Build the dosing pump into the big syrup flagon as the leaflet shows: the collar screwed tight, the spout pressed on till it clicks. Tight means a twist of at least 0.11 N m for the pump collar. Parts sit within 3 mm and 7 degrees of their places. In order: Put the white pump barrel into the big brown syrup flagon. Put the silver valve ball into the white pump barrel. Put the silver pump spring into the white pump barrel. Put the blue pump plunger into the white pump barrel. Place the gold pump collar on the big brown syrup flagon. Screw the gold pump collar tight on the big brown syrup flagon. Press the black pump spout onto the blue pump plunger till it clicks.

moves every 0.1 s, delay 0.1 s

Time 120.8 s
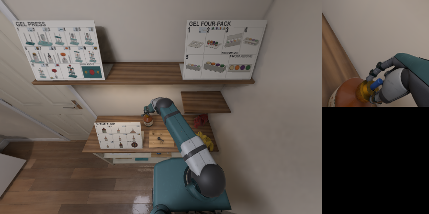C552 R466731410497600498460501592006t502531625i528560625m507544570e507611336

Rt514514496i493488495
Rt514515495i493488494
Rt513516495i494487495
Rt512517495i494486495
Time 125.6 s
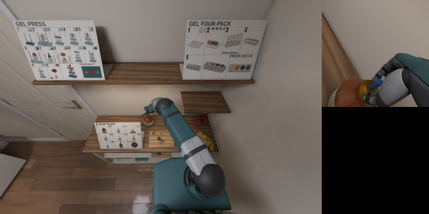C552 R466732410497600498460501592017t515524624i515569626m507544570e507611336

Rt489500500i510500500
Rt484505500i515495500
R500500500t484508500i515492500
Rt492510500i508491499
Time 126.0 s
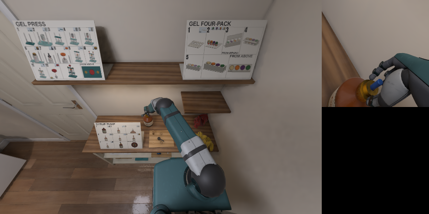C552 R466732410497600498460501592017t503525625i527569626m507544570e507611336

Rt503513500i499488498
Rt511516499i492484496
Rt513516498i491485495
Rt515511499i493489496
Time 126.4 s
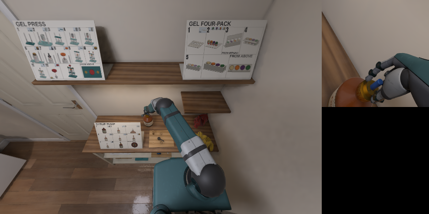C552 R466732410497600498460501592004t499533625i530559625m507544570e507611336

Rt514510498i493489495
Rt515511498i493489495
Rt515513497i493489495
Rt514515496i493488495
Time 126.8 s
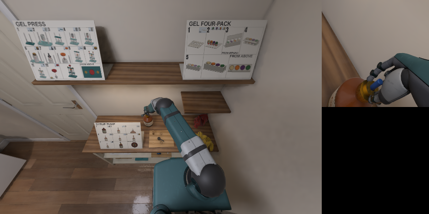C552 R466732410497600498460501592010t505528625i526562625m507544570e507611336

Rt513516495i493487495
Rt513517494
Rt511518494i496485495
hold
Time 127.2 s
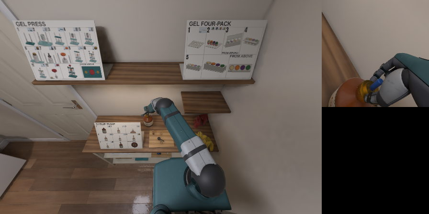C552 R466732410497600498460501592013t514526625i518566625m507544570e507611335

Rt501498499i497503499
Rt498495500i498505500
R501501500t496495500i501505500
Rt491498500i507502500
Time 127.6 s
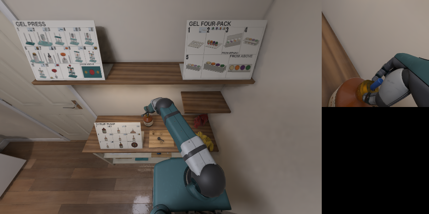C552 R466732409497600498460501592019t515523625i515571625m507544570e507611336

Rt486503500i514497500
Rt484508500i516493500
Rt488509500i511491500
Rt498511500i502489499
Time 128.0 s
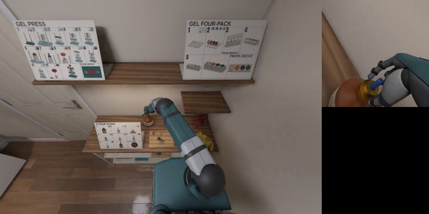C552 R466732409497600498460501592014t500526625i530567626m507544570e507611336

Rt508515499i494486497
Rt513517498i491484495
Rt515511499i493488496
Ri493489496
